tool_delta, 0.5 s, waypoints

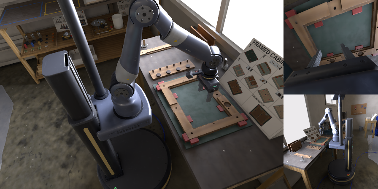R 237 708 617, 1 100 0, -30 1 95, 66. Base. Camera 846, -8 74 67, 99 10 0

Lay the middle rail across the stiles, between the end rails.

R503552482499500500500 B500500500
